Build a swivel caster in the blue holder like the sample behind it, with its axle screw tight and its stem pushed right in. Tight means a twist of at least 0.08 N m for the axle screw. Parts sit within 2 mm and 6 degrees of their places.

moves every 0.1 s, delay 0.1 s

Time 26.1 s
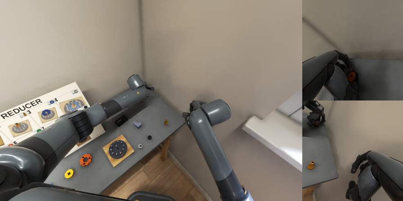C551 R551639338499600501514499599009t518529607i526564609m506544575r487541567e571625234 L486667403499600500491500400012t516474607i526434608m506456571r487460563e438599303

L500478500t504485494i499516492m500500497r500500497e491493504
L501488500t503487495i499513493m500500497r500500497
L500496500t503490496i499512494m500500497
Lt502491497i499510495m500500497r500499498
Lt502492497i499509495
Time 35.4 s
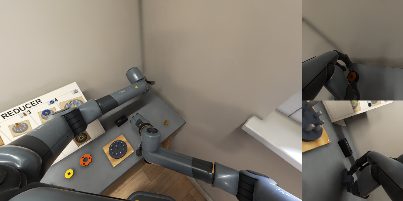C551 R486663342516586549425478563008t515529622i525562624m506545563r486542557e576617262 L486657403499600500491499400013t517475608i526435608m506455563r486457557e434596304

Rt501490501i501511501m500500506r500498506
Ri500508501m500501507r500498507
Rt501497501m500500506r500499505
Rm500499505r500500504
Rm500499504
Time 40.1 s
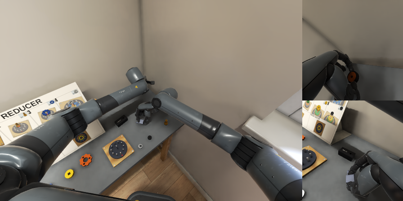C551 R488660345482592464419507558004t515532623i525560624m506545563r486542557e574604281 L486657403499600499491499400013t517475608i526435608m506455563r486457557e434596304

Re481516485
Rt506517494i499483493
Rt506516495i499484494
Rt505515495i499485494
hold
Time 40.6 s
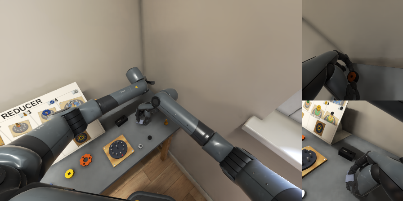C551 R488660345482592464419507558004t517532623i525561624m506545563r486543556e567610276 L486657403499600500491499400013t517474608i526434608m506455563r486457557e434596304

hold
R500499499507500498500
R500499499515500496500t503517494i498483493
R499500497524500494500e510514477
R498499496533500492500t504518494
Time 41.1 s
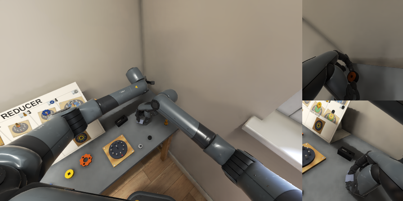C551 R488660345484594471419505559004t517532623i525561624m506545563r486543556e569611273 L486657403499600499491499400013t517474608i526434608m506455563r486457557e434596304

R498499495538499491500i498482492
R498499495539499491500
R498501496538500491500
R497502496538500492500t504519493i498482492
R497506496533499492500t504520493i498481492
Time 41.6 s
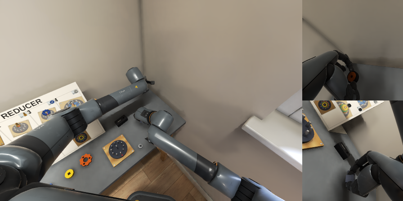C551 R488659346500592538418479553004t517532623i525560624m506545563r486543556e572621254 L486657403499600499491499400013t517474608i526434608m506455563r486457557e434596304

R498510497527499493500
R499512498518500495500t505520493
R500512498508500498500
R501508499
R501503500501500500500
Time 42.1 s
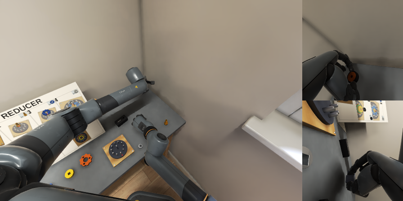C551 R487663346508569572415468541004t516532623i525560624m506545563r486543556e560627235 L487657403499600500491499400013t517474608i526434608m506455563r486457557e434596304

Rt505519493i498482492
hold
R500501500
R500505500499499499500
R500509501498497497500
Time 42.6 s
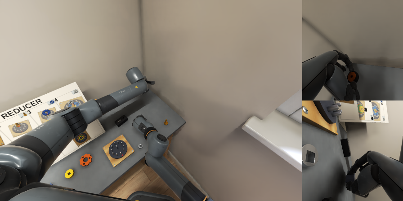C551 R487663346508569572415467541004t516532623i525560624m506545563r486543556e559627233 L486657403499600500491499400013t517474608i526434608m506455563r486457557e434596304

R500507501t505520493i498480491
R500503500499499499500
hold
hold
Rt505516495i498484494 L498491496
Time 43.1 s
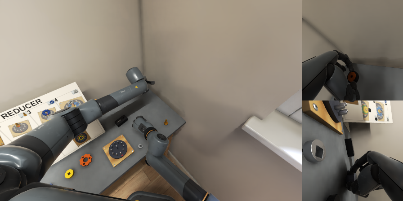C551 R487666346508570571413471539003t515532623i525560624m506545563r486543556e561627236 L486657403499600500491499400013t517474608i526434608m506455563r486457557e434596304

Rt502506498i499494498 L494482490
Rt500499500i500501500 L483474482500501500500
R500500500i500501500 L472470474
R499497499t500498500i500501500 L465468468
R499492497t500497500i500501499 L462470465499502500500
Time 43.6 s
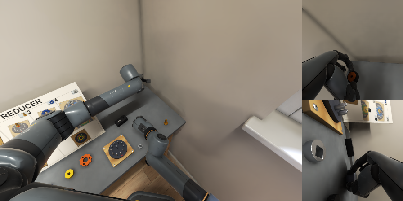C551 R487666346508570571413471539006t515531623i525563625m506545563r486543556e561627236 L480647396499600500490500400013t517474608i526434608m506455563r486457557e421596300

R499486496498501501500t501494500i501504500m500500501r500500501 L460471464e450487472
R500483496495503502500t501490500i501510500m500499505r500499505 L460472464499502500500
R501482500486508505500t502491501m500498507r500497506 L460472463
R502484503475513508500m500498508r500498507e510493533 L462474465499501500500
R502485507467517511500m500500506r500499505e513486550 L470479473499501500500
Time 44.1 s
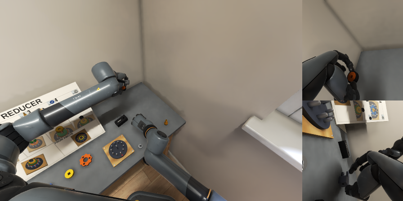C551 R487659345509577563416471547019t516522623i526571625m506544567r487542560e565626240 L459632377500600500488500401013t517474608i526434608m506455563r486457557e396590284

R503487509464519513500m500501505r500500504e509483553 L480486482
R504489509466523513500e505482547 L491493492498501500500
R504491507472527512500r500500502e499484536
R503494506483534508500e496487526 L500499500
R500497504492539504500e493489521
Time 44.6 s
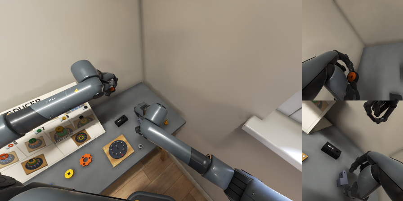C551 R489654346503599512442492581023t517519624i526573624m506544575r487540566e568618263 L450625368500600499486499401013t517474608i526434608m506455563r486457557e387583275

R499499504498543501500e483494515
R500499504500542500500e471500506
R500499503501534500500e469502500
R500500501500523500500
R500501500500512500500
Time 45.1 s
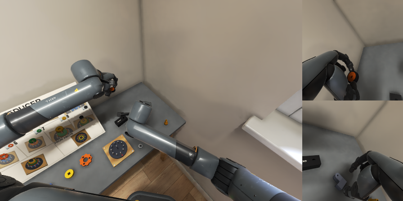C551 R489653348499600500516500599023t517519624i526573624m506544575r487540567e558615270 L450625368500600499486499401013t517474608i526434608m506455563r486457557e387583275

hold
hold
hold
hold
Rt500497500i500505501m500500504
Rt500487501i501515502m500505522 Lt503492498i499510495
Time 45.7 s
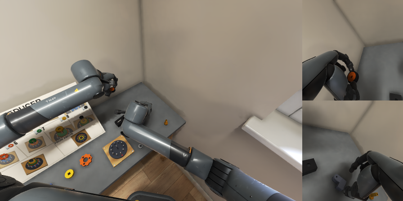C551 R489653348499600500526500597023t517519624i526573624m506544575r487540567e555616269 L450625368500600499486499401013t517474608i526434608m506455563r486457557e387583275

Rt500476501i502526501m500528543
Rt500475499i503526498m500552543
Rt500480497i502515497m500552526
Ri501508497m500538507
Rm500518500
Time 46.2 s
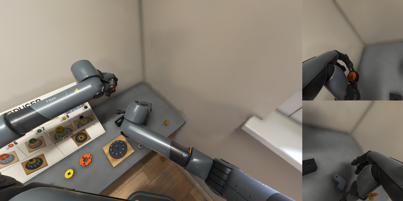C551 R489653348499600500526500597086t517492623i529602625m506589625r487540567e555616269 L450625368500600499486499401013t518475608i526435608m506455563r486457557e387583275

hold
Rt500502501i500499500m500497500
R498504499500501500500t500508502i499493500m500489500
R496508499500503499500t500511502i499490500m500488500
R494513499500503499500t500513501m500488500
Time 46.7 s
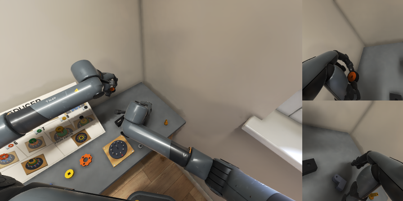C551 R489654348499600501527500596094t517489623i528598626m506601625r487540567e555616269 L450625368500600499486499401013t518475608i526435608m506455563r486457557e387583275

R494516499500503500500i499493499m500488500
R497516499i499491500m500488500
R499514499t500505499i499490500m500490500
R500511500t500509500i500496500m500495500
R500508500t500510500i500496500m500497500
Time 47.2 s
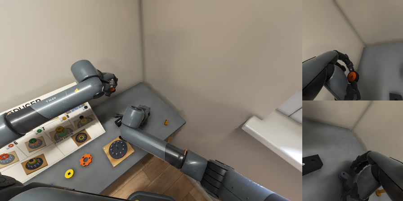C551 R487662348500600500530500595063t517504624i527584625m506582625r487540567e551616268 L450625368500600499486499401013t518475608i526435608m506455563r486457557e387583275

R500504500t500503500m500497500
Rt501513499i499490499m500491498r500500498
Rt500501500i500499500m500500499r500499500
Rt500508499i500497499m500498499r500500499
Rt499501500i500497500m500499501r500500501
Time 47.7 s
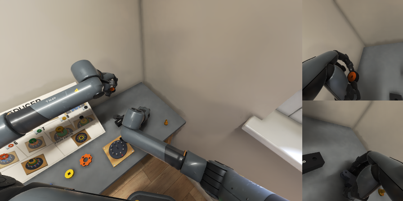C551 R487664348500600500530500595042t518517624i526576625m506575624r487540566e551616268 L450625368500600499486499401013t518475608i526435608m506455563r486457557e387583275

Rt499507500i499490500m500491501
R501501500t500510500i499489500m500489501
Rt501509498i500497499m500497499r500500499 Lt500492498i499509496
Rt500501500i500498500m500499500r500500501
Rt500504499i500497499m500497499r500499500
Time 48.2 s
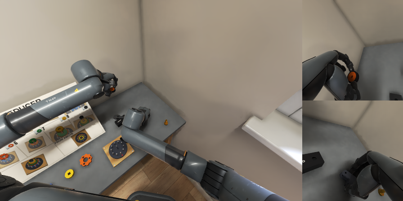C551 R487664348500600500530500595026t517525623i525567624m506568625r487540566e551616268 L450625368500600499486499401013t518475608i526434608m506455563r486457557e387583275

R500499500t501517496i499488498m500489497r500500498
R500496500t503531489i499484495m500484494
R500491500t504535486i499483494m500483493r500500497
R502480500i499483494r500500497
R505470500t504532488i499484495m500484494r500500497e507498505
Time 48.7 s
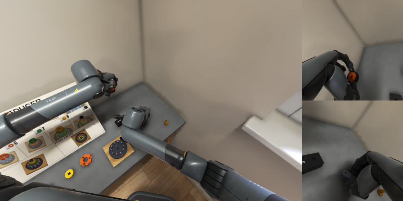C551 R487663348500600500530500595022t516527623i525565624m506566624r487540564e551616268 L450625368500600499486499401013t516474608i526434608m506455563r486457557e387583275

R512464497t504529489i499485495m500485494r500500497
R519464495t504525491i499487496m500487495r500500497
R520474495t503521493i499489497m500489496
R516484497t503518495i499490498m500490497r500501497
R509493498t502516496i499491498m500492497
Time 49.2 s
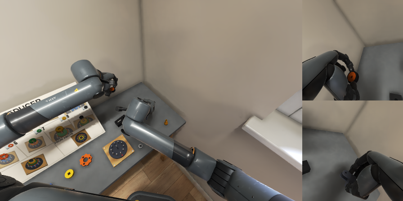C551 R494646347499600501530499595022t516527623i525566624m506566624r487540560e557616268 L450625368500600499486499401013t516474608i526435608m506455563r486457557e387583275

Rt502514496i499492498m500492497 Lt502493498
R500500500t502513497i499493498m500493498r500501499
Rt502512497m500494498
R501499500t502514497m500493498r500501499 L502500499
R509496498500499500500r500501499e514497503 L509504493
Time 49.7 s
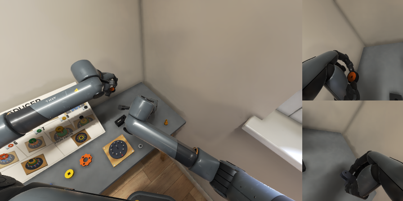C551 R496644346500600500530500595023t517526623i525566625m506566625r487542557e559616268 L450625368500600499486499401013t517475608i526435608m506455563r486457557e387583275

R521493496500498500500e528495503 L519508486
R540491495500497500500e537501490 L534515476
R557491493500495500500 L547521468
R569493490500494500500t501513497 L552523463
R571494489500494500500 L549521466
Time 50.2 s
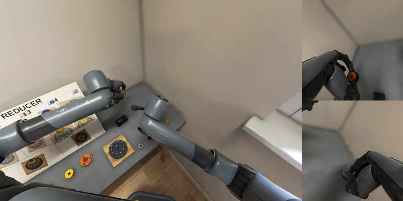C551 R512641344500600501526500597023t517526623i525566625m506566625r486543556e574616264 L464631359500600499486499401013t517475608i526435608m506455563r486457557e391590275

R571495488500494500500 L539516473
R567495489500494500500e549485462 L526510481
R553496491500495500500 L513505490
R534497494500497500500
R516499497500499499500
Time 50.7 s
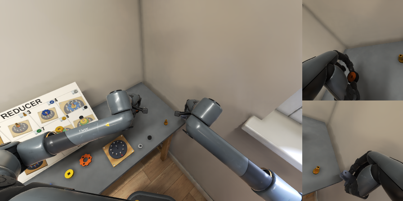C551 R547638339499600501515499599023t517526623i525566625m506565625r486543556e599611245 L481638346500600499486499401013t517475608i526435608m506455563r486457557e399600276

hold
R500500500
hold
Rm500494498
R500500500 B495500499
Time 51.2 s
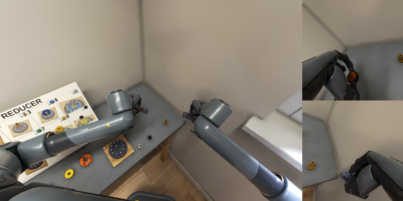C551 R551638338500600501514499599023t517526623i525566625m506565625r486543556e602610242 L481639346500600499486499401013t517475608i526435608m506455563r486457557e400600276

B487500498
L500500498501500500500 B478500496
B470500494
L500498497 B461500492
B453500490
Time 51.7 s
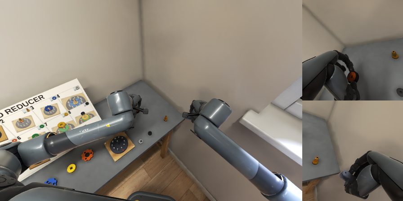C551 R551638337500600501514499599023t517526623i525566625m506565625r486543556e602610242 L481639346500600499486499401013t517475608i526435608m506455563r486457557e400601275

B447501489
B442501488
B437501489
B432501490
R499499499500499500500 B430501488
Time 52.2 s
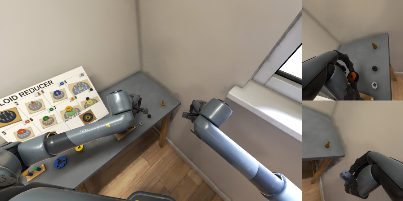C551 R551638338500600501514499599023t517526623i525566625m506565625r486543556e601610242 L481639346500600499486499401013t517475608i526435608m506455563r486457557e399600276

B429501487
R500500500500500500500 B429501487
B431501488
B433501488
B436501489
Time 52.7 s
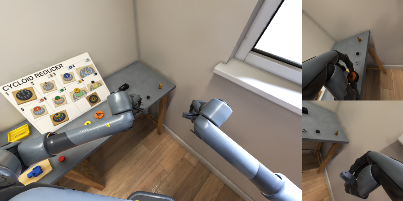C550 R551638338500600501513499599023t517526623i525566625m506565625r486543556e601610239 L481639347500600500486500401013t517475608i526435608m506455563r486457557e399601273

B441501490
B447500491
Rt500513497i500494499 B454500492
B462500493
B470500493
